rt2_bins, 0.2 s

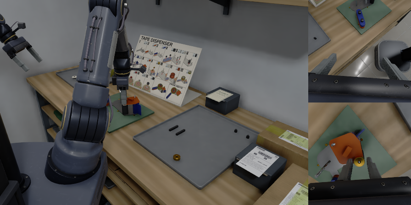R 459 -247 90, 0 0 -100, -100 -10 0, 33. L 538 172 225, -2 -57 -82, -100 4 0, 110. Base. Camera -522 -411 607, 88 3 -47, 3 -100 0

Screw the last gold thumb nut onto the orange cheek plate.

0 124 126 138 128 128 139 178 128 128 128 128 128 128 0 128 128 128
